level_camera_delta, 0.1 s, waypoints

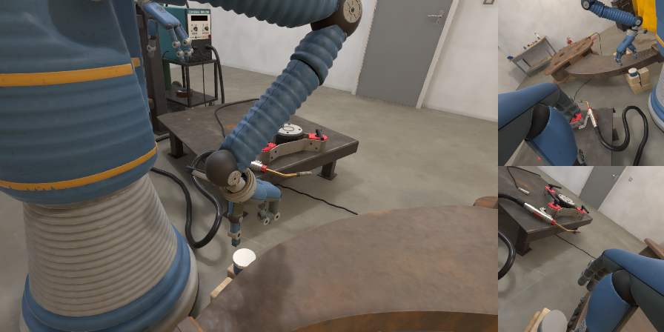R 30 587 646, 1 100 0, 64 0 77, 112, tips 27 6 198, 42 144 200, 11 144 200, -19 65 107. L -378 217 1390, 0 100 -1, -92 0 38, 154, tips 26 17 196, 37 -167 198, 7 -168 200, -22 -169 194. Camera 744, 2 50 87, 100 -4 0

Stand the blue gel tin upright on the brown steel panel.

R486543495500500501501t500499500i500500500m500499500r500500500 L501500500500500500500t500500500i500500500m500500500r500500500
